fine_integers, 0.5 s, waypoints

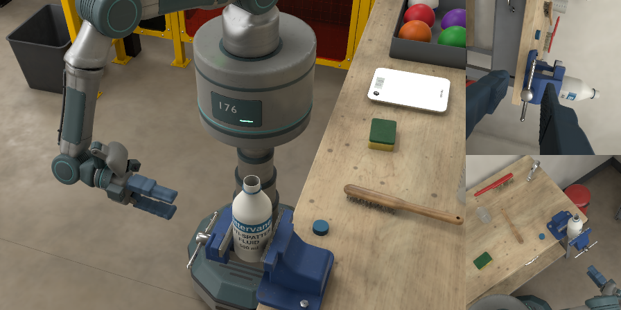R 542 -17 81, 2 100 -9, 7 9 99, 46. Camera 1278 435 980, -68 -28 -67, -35 94 -3
54220,-1731,8139,-1011,-22956,-20934,4585

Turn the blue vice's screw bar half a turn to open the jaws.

59803,1294,6556,-195,-22271,-22236,4586
